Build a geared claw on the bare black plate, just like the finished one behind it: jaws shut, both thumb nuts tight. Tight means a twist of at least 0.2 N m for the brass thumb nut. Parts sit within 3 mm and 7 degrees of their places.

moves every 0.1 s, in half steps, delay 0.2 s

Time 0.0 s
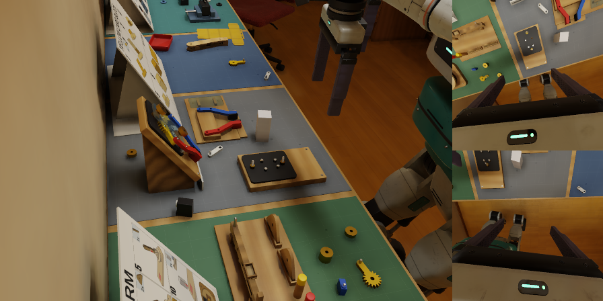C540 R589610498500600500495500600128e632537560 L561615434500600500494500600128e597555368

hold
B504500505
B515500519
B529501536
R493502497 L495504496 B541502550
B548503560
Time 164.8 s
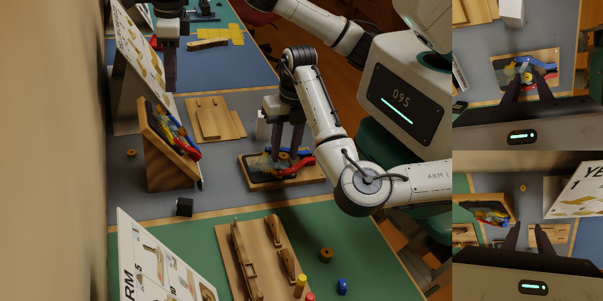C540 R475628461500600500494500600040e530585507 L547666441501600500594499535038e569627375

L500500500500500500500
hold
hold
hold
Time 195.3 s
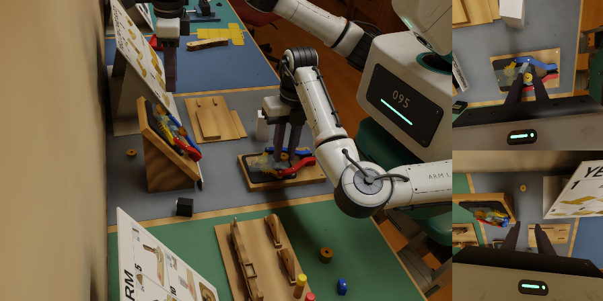C540 R475628461500600500494500600040e530585507 L546666441500600501598499522025e569627374

L500500500500530500500
L501500502500530500500
L501500502500522500500
L500500500500516500500
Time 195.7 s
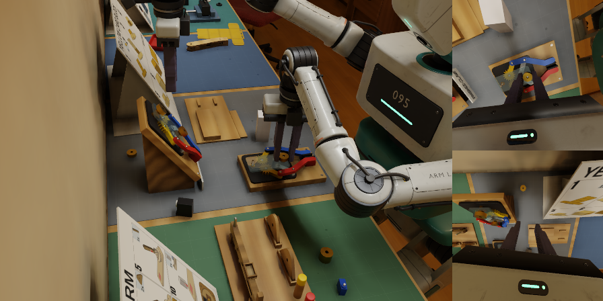C540 R475628461500600500494500600040e530585507 L546666441501600500600499500025e569626374

L500500500500512500500
L500500500500512500500
hold
L500500500500504500500
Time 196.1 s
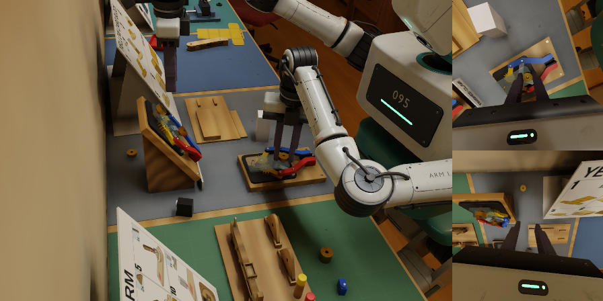C540 R475628461500600500494500600040e530585507 L546666441501600500599499487025e569626374

hold
hold
L500500500500518500500
L500500500500548500500
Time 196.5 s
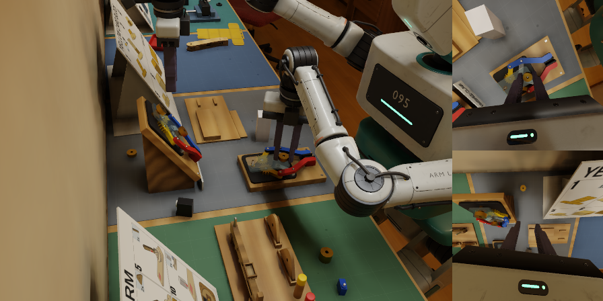C540 R475628461500600500494500600040e530585507 L546666441501600500599499483025e569625374

L500500500500568500506
L500500500500574500500
L500500500500574500500
L500500500502574499506
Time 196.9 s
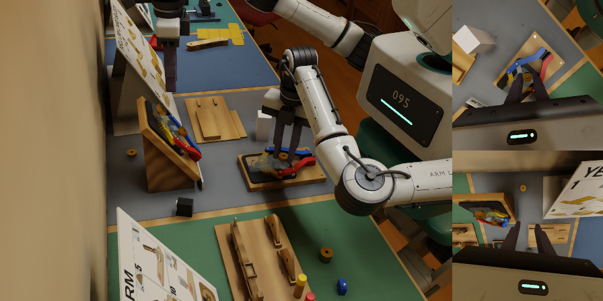C540 R475628461500600500494500600040e530585507 L546666441501600500586499448025e569625374

L500500500502574499500
L500500500500574500506
L500500500500574500500
L500500500500574500500
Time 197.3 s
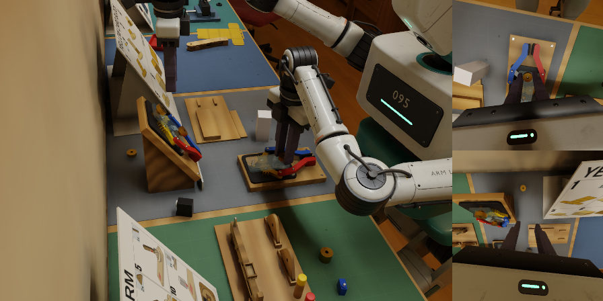C540 R475628461500600500494500600040e530585507 L546666441501600500546499411026e568623373

L500500500500574500500
L500500500500574500506
L500500500502574499500
L500500500502574499506
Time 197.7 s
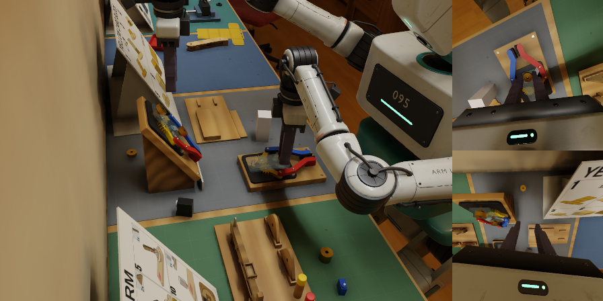C540 R475628461500600500494500600040e530585507 L547666441501600499492499400026e568622373

L500500500501574502500
L500500500501558502500
L500500500500528500506
L500500500499506498506
